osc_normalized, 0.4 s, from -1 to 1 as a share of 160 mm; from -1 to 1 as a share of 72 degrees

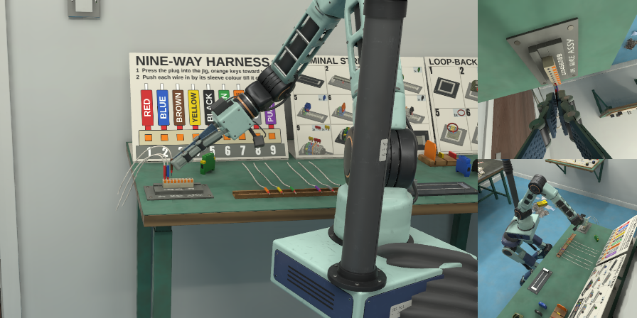R 533 109 76, 27 72 -64, -94 35 0, 5. Base. Camera -752 818 520, 79 -54 -28, -55 -83 5

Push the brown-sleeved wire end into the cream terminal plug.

[0.006, 0.002, -0.090, 0.000, 0.000, 0.000, 1.00, 0.000, 0.000, 0.000]
